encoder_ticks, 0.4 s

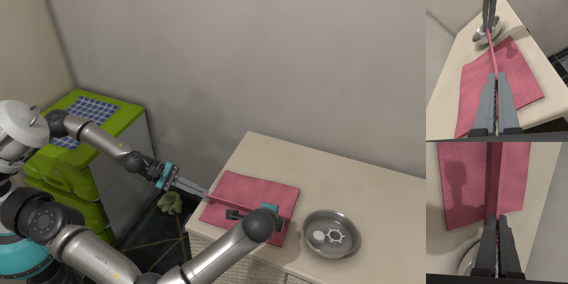R joints 118 105 -95 74 -77 71 -126, 344 -620 85, 71 4 -70, 70 4 71, 3. L joints 101 -17 -106 79 25 -11 -131, 333 -407 85, 14 -94 -32, -85 5 -53, 2. Torso joints 166. Camera -253 -767 878, 66 36 -65, 45 -89 -4
3393,3238,965,2891,1168,2861,618,3,3198,1850,837,2951,2337,1920,557,2,166

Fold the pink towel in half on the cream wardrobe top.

3388,3255,959,2901,1173,2855,609,0,3200,1844,824,2953,2329,1927,551,0,166
